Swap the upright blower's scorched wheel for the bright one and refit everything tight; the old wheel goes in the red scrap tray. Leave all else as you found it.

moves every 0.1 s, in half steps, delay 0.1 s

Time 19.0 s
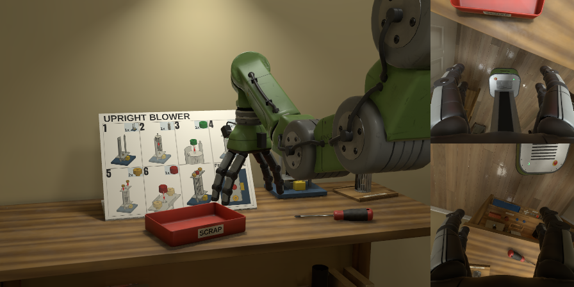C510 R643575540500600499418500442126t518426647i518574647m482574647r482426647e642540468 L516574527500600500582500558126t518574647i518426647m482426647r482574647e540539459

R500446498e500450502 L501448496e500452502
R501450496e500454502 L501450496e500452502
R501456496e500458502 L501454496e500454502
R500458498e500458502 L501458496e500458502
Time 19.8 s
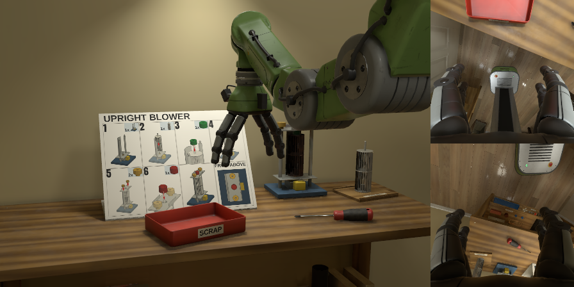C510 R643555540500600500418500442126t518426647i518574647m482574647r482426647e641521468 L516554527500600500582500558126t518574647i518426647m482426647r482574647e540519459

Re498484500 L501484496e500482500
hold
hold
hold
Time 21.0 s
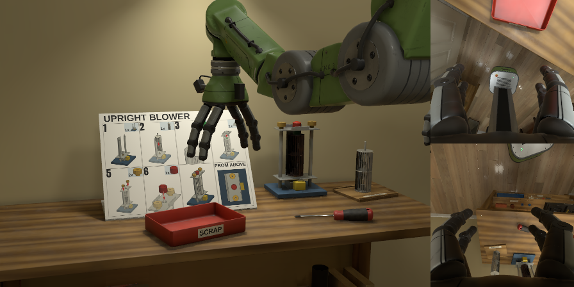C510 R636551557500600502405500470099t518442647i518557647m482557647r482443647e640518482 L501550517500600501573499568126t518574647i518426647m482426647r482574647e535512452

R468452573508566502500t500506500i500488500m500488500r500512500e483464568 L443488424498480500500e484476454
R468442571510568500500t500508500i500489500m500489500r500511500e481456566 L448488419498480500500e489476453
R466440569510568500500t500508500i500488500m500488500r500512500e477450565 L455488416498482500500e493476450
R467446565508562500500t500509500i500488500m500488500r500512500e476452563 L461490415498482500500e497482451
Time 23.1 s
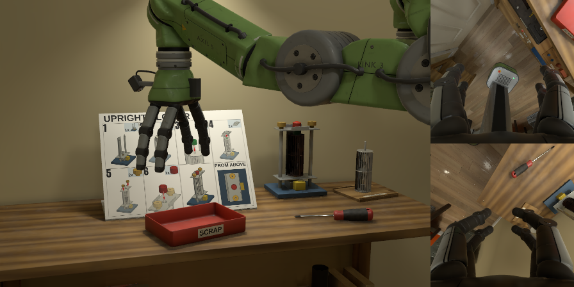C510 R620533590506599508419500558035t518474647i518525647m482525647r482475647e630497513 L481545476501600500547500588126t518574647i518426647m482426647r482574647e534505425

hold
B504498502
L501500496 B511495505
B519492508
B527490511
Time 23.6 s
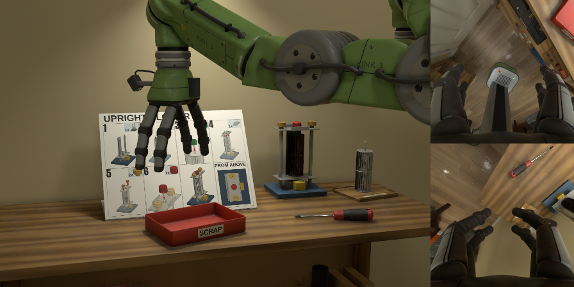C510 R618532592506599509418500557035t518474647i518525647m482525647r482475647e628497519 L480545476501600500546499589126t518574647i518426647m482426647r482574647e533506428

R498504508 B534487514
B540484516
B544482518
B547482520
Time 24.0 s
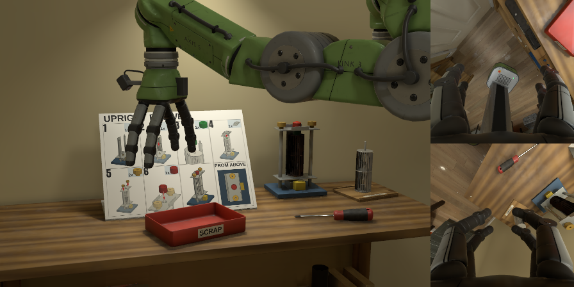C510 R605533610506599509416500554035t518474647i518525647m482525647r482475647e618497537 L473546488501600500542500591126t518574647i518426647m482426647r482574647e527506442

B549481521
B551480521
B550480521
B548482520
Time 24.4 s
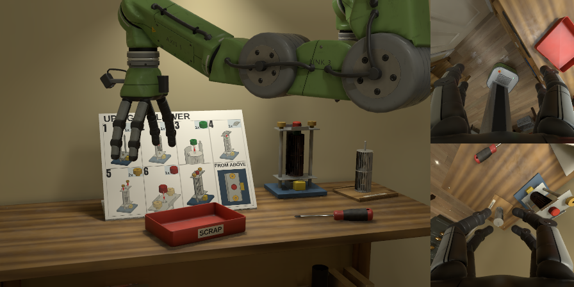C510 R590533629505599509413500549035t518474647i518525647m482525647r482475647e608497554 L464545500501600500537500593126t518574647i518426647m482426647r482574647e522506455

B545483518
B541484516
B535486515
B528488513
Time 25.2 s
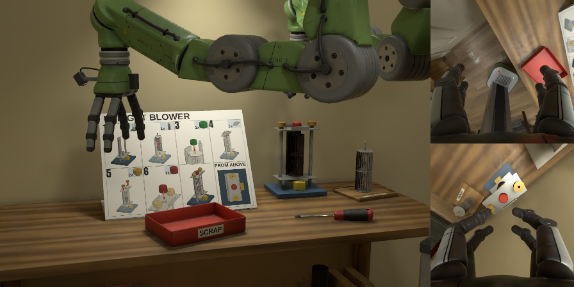C510 R562534658504599509409500541035t518474647i518525647m482525647r482475647e587497583 L448545518501600500529500596126t518574647i518426647m482426647r482574647e510506477

hold
hold
hold
hold
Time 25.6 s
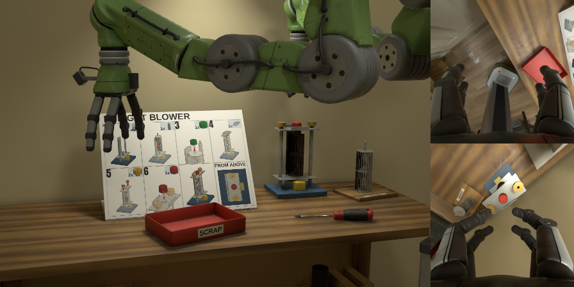C510 R563533657504599510409500541035t518474647i518525647m482525647r482475647e587497584 L448545517500600500529500596126t518574647i518426647m482426647r482574647e510506478

hold
hold
hold
hold
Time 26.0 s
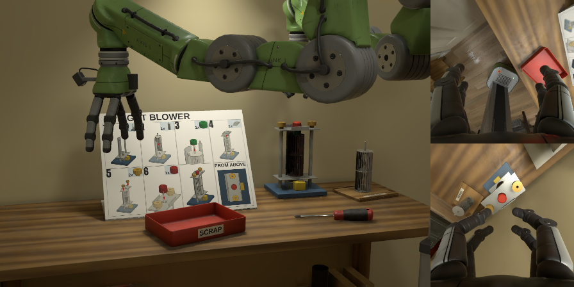C510 R562533658504599509409500541035t518474647i518525647m482525647r482475647e587497584 L448546518501600500529500596126t518574647i518426647m482426647r482574647e510506478

R503510496511500496500
R500530500522500490500
R496554497540500481500
R495568493551500477500
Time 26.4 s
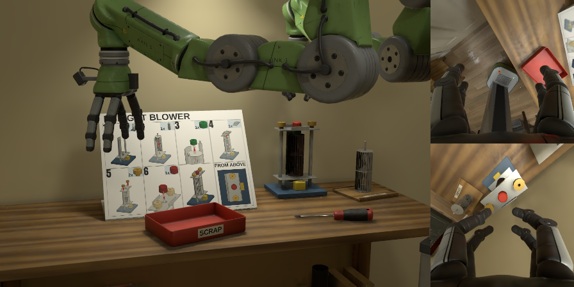C510 R562536658508598517409500541035t518474647i518525647m482525647r482475647e586503581 L448545518501600500529500596126t518574647i518426647m482426647r482574647e510506478

R498562491542498482500
R500546492526498491500
R501536496511500496500
R502528498
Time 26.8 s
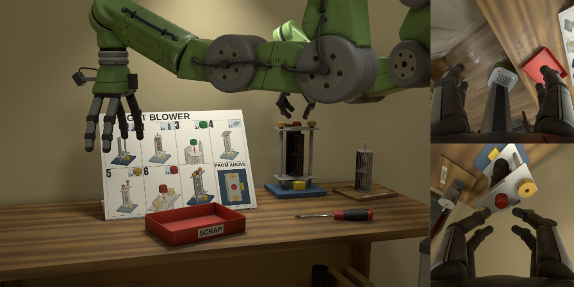C510 R562550658520587545409500540035t518474647i518525647m482525647r482475647e587522567 L448545517501600500529500596126t518574647i518426647m482426647r482574647e510506478

R502516500
R502506500
hold
hold
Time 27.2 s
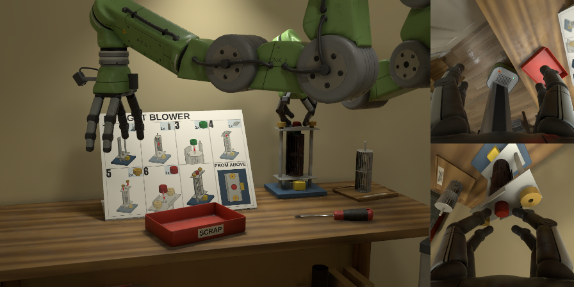C510 R562553658520587545409500541035t518474647i518525647m482525647r482475647e587523566 L448545518501600500529500596126t518574647i518426647m482426647r482574647e510506478

hold
hold
hold
R502502498
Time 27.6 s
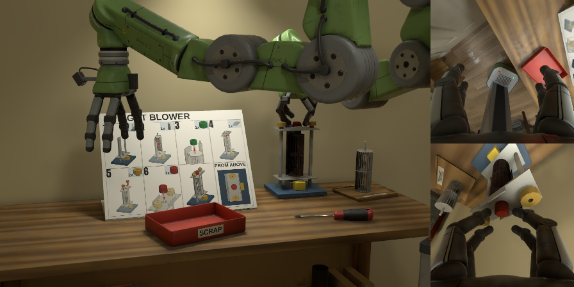C510 R562553658520587545409500541035t518474647i518525647m482525647r482475647e587523566 L448545517501600500529500596126t518574647i518426647m482426647r482574647e510506478

R500504498
R500502498
hold
R502498498
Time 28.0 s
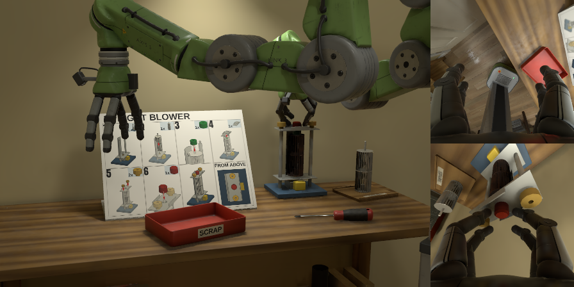C510 R562554658520587545409500541035t518474647i518525647m482525647r482475647e587523566 L448545518501600500529500596126t518574647i518426647m482426647r482574647e510506478

Rt500502500i500498500m500498500r500502500
Rt500507500i500493500m500493500r500507500
R501498496t500512500i500488500m500488500r500512500
Rt500502499i500497499m500497499r500503499
Rt500507497i500489496m500489496r500511496
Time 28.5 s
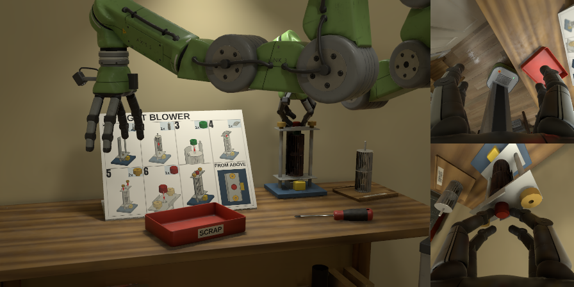C510 R562554658520587545409500541023t518481647i518519647m482517647r482483647e587523566 L448545518501600500529500596126t518574647i518426647m482426647r482574647e510506478

Rt500516492i500477489m500480490r500520490
Rt500523490i500468484m500472485r500528485
R501498496m500480489r500520489
R501496496502500500500t500522490i500469484m500483491r500517491
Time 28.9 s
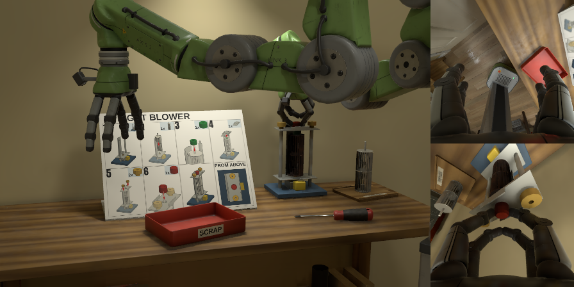C510 R562554658520587545409500541019t518482646i518518646m482505641r482495641e587523566 L448545518501600500529500596126t518574647i518426647m482426647r482574647e510506478

R499490496
R499480496
R501472496
R502470498
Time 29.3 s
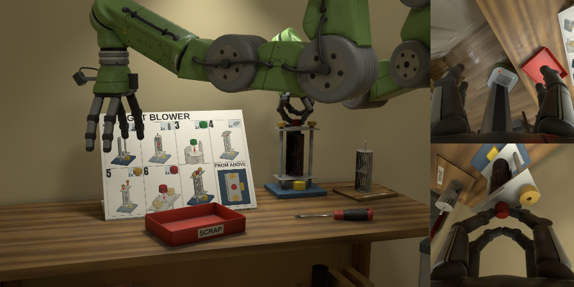C510 R562551658520586546409500541019t518483646i518518646m482505641r482495641e587523566 L448545518501600500529500596126t518574647i518426647m482426647r482574647e510506478

R502470498
R503470496
R504478480498502500500
R506486458
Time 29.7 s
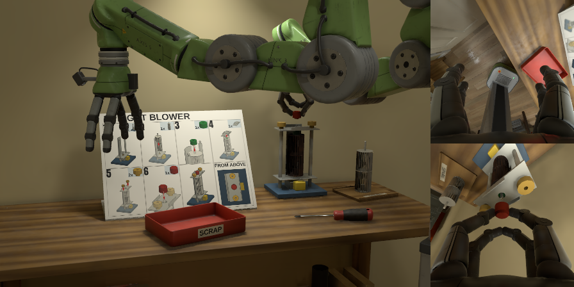C510 R562545657520587546409500541019t519483646i518517646m482505641r482495641e586520567 L448545518501600500529500596126t518574647i518426647m482426647r482574647e510506478

R509494432500504500500
R511502412500506500500
R512512409500508500500
R510522418500508500500
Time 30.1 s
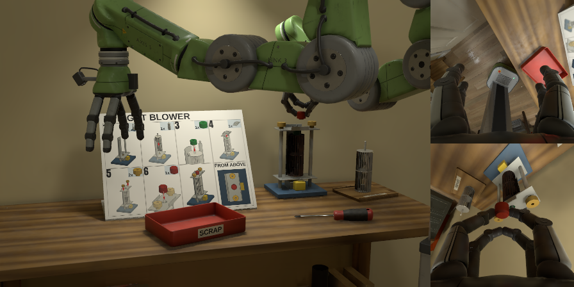C510 R564545639522587545410499544019t519483646i518517646m482505641r482495641e591524554 L448545517501600500529500596126t518574647i518426647m482426647r482574647e510506478

R507536430498508498500
R507548440498508498500e523516456
R508560449498510500500
R507568454498510500500
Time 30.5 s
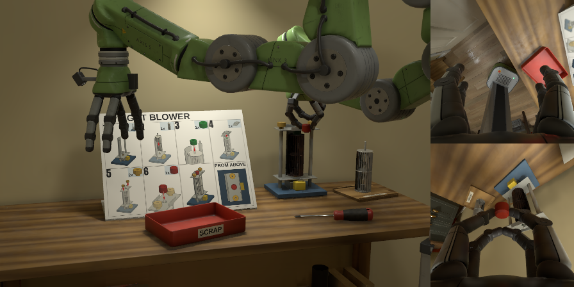C510 R565555626525586544413500550019t519483646i518517646m482505641r482495641e596529544 L448546518501600500529500596126t518574647i518426647m482426647r482574647e510506478

R506580458498510500500
R507590465500510500500
R505600473500508502500
R504608478500508502500
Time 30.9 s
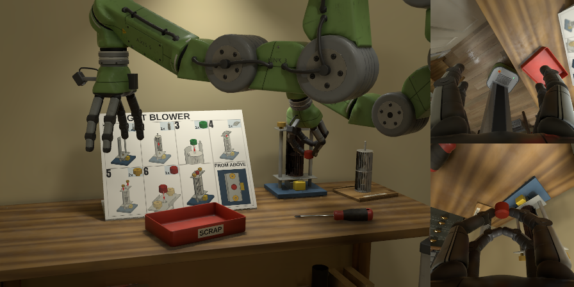C510 R566572619528587542417500555019t518483646i518517646m482505641r482495641e600534539 L448545517501600500529500596126t518574647i518426647m482426647r482574647e510506478

R503608484500508500500
R504604491500506500500
R503586494500504502500
R502564498
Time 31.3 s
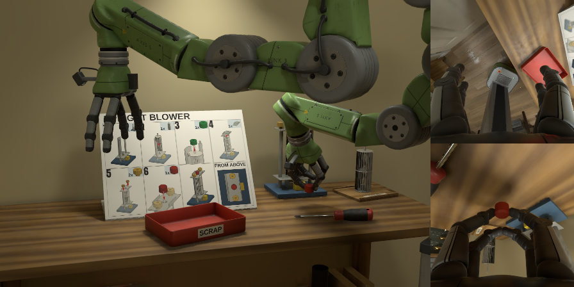C510 R567595616531587539420501560019t518483646i518517646m482505641r482495641e602541537 L448545518501600500529500596126t518574647i518426647m482426647r482574647e510506478

R502542500
R502526498
R502512498
hold
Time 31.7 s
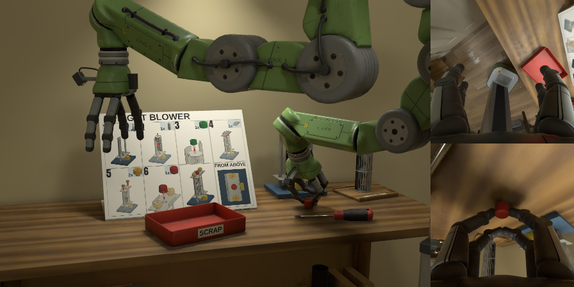C510 R567604616530587539420501560019t519483646i518517646m482505641r482495641e602543537 L448545517501600500529500596126t518574647i518426647m482426647r482574647e510506478

hold
R500498498t500520492i500471487m500484492r500516492
Rt500509497i500486495m500493497r500507497
Rt500499500i500500501m500500499r500500499
Ri500501500m500501500r500499500
R502500498502500500500t500499500i500501500m500501500r500499500
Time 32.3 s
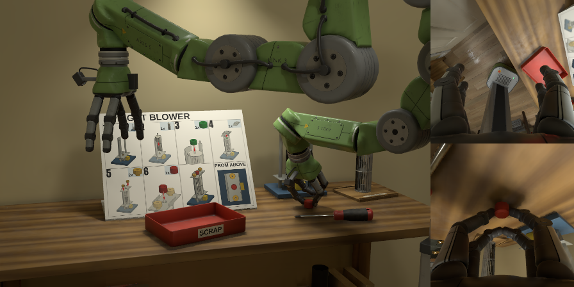C510 R567604616530587540420500560022t518481646i518519647m482507642r482493642e602543537 L448545517501600500529500596126t518574647i518426647m482426647r482574647e510506478

R502498498t500499500i500501499m500502500r500498500
R500484498t500497500i500503499m500503500r500497500
R500468500t500493500i500506500m500512503r500488503
R500456500498504500500t500495500i500505500m500514504r500486504
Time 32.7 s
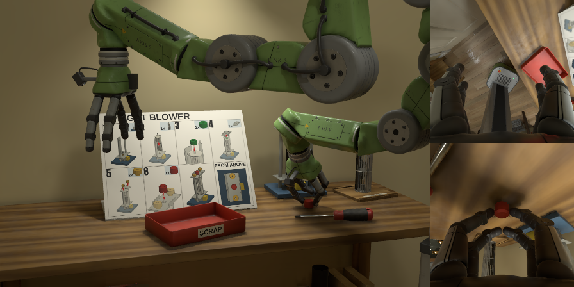C510 R567603616530587540420500560025t518479646i518521646m482509642r482492642e602543536 L448545517501600500529500596126t518574647i518426647m482426647r482574647e510506478

R502444500498508502500t500498500m500512503r500488503
R506424503495520503500m500508502r500492502
R507406505493532507500e474464532
R506398511492540509500
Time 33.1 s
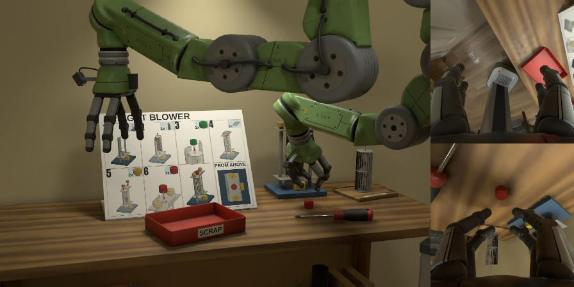C510 R567590616531588536425500566035t518475646i518525646m482522646r482478646e601540538 L448545517501600500529500596126t518574647i518426647m482426647r482574647e510506478

R509400516490544508500
R510406522490548510500
R511412529491548513500m500501500r500499500e473430558
R513416537493548513500e478416559
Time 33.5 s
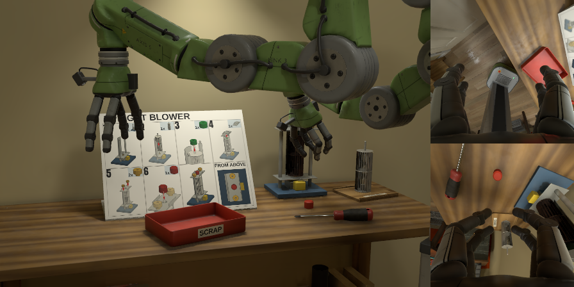C510 R569569619533592520449499586035t518475646i518525646m482525646r482475646e594530548 L448545517501600500529500596126t518574647i518426647m482426647r482574647e510506478

R516422544493548513500e482410560
R515432550495546513500e486418561
R516444552498542512500e491432559
R516456556500540510500e495444560
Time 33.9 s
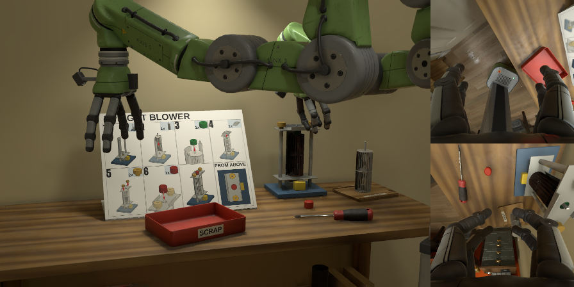C510 R571553628528596505483500599035t518475646i518525646m482525646r482475646e591512561 L448545517501600500529500596126t518574647i518426647m482426647r482574647e510506478

R515464562502538513500e496452562
R515472568502536513500e498462565
R515478570502532511500
R515488570502528509500
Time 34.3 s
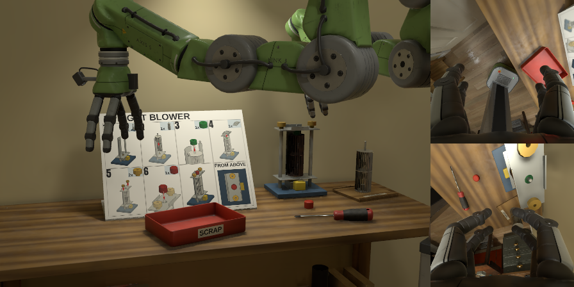C510 R574544644519598496516501599035t518475646i518525646m482525646r482475646e590499578 L448545518501600500529500596126t518574647i518426647m482426647r482574647e510506478

R514496564505522507500
R510506543505514505500
R504512519504508503500
R501508504
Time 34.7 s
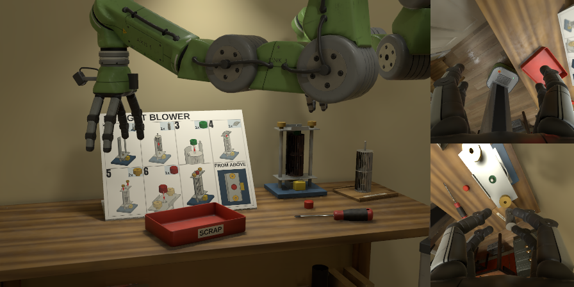C510 R576544655514599495530501596035t518475646i518525646m482525646r482475646e590498587 L448545518501600500529500596126t518574647i518426647m482426647r482574647e510506478

R500502498
hold
R501500496
hold
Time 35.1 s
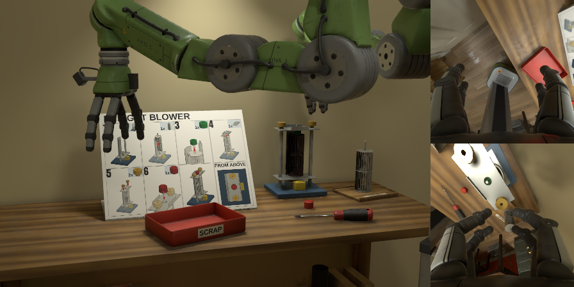C510 R576545656514599496531500595035t518475646i518525646m482525646r482475646e591500588 L448545518501600500529500596126t518574647i518426647m482426647r482574647e510506478

hold
R501512496
R501524496500498500500
R501530496500496500500
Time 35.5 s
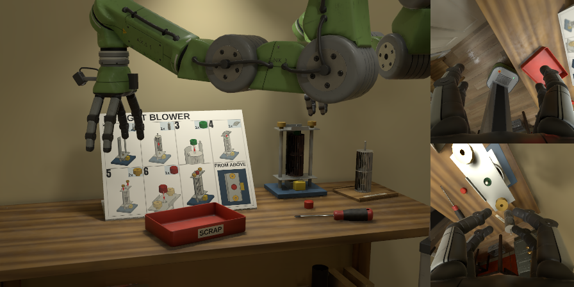C510 R576547656514599496531500595035t518475646i518525646m482525646r482475646e591501587 L448545518501600500529500596126t518574647i518426647m482426647r482574647e510506478

R501528496
R503526496
R501520496
R501510496
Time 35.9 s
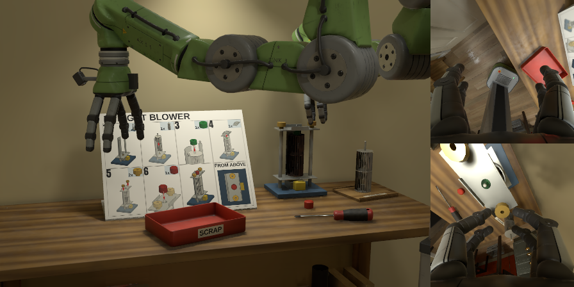C510 R576554656514599496529500596035t518475646i518525646m482525646r482475646e591505587 L448545518501600500529500596126t518574647i518426647m482426647r482574647e510506478

hold
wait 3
R500498498t500505500i500495500m500495500r500505500
Rt500510500i500490500m500490500r500510500
Rt500511500i500489500m500489500r500511500
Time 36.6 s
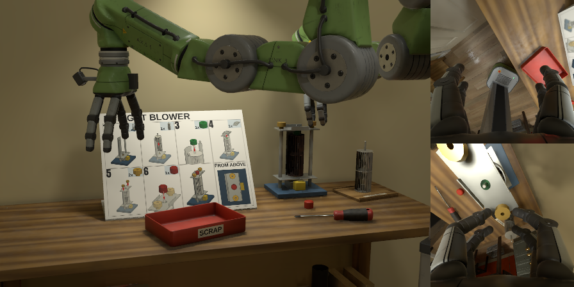C510 R576555656514599496529500596033t518476646i518525646m482525646r482475646e591507587 L448545518501600500529500596126t518574647i518426647m482426647r482574647e510506478

R502498498t500501499i500498499m500497499r500503499
Rt500510495i500484493m500487494r500513494
Rt500520489i500471485m500475486r500525486
Rt500526487i500465481m500470483r500530483
